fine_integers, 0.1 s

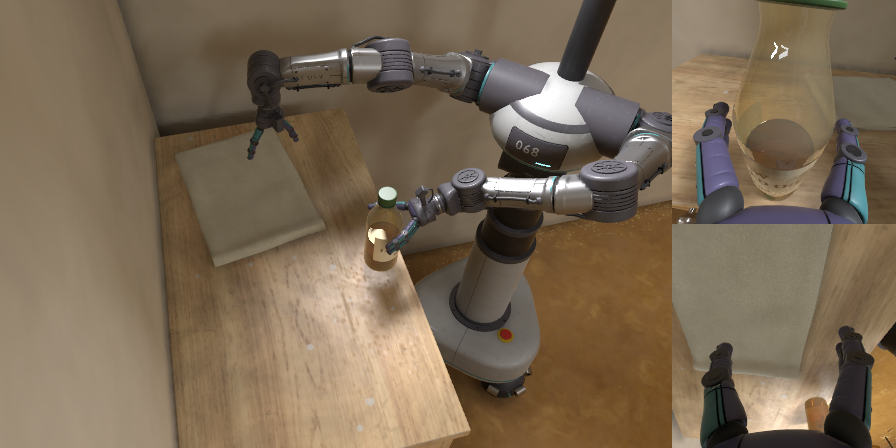R 353 -453 994, 0 0 -100, -91 42 0, 83, tips 0 -50 96, 8 49 97, -8 49 97. L 414 -174 981, 72 -65 -25, -67 -74 0, 83, tips 0 50 96, 8 -49 97, -8 -49 97. Camera 1003 78 1790, -54 -32 -78, -51 86 0
35335,-45264,99430,16851,-26489,-13,8320,0,-4985,9609,760,4901,9686,-760,4901,9686,41358,-17443,98138,20448,-7854,15748,8320,0,5004,9598,760,-4933,9671,-760,-4933,9671

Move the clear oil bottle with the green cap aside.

35300,-45246,99439,16852,-26489,-12,8320,0,-4982,9610,760,4898,9687,-760,4898,9687,41362,-17434,98105,20444,-7855,15753,7796,0,4503,9598,760,-4401,9678,-760,-4401,9678
